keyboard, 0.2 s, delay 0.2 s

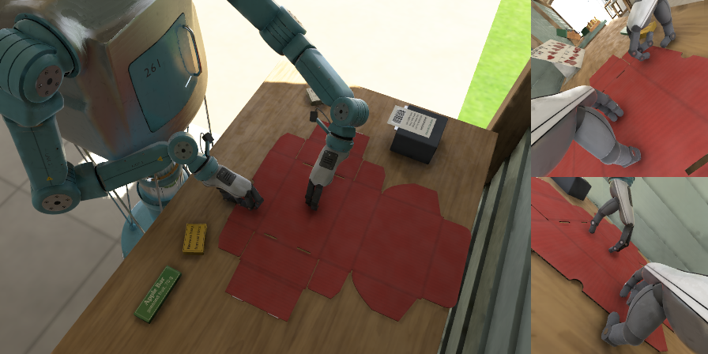R -56 906 559, 18 98 -9, 88 -20 -44, 19, tips 17 22 107, 17 70 107, 6 44 74. L 130 891 591, 0 100 -1, 44 1 90, 61, tips 15 -9 124, 21 -84 125, 4 -86 125. Base. Camera 1689, 0 81 58, 100 0 0

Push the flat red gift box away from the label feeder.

R> r3 s1 x3 thumb -1 0 0 L> x1
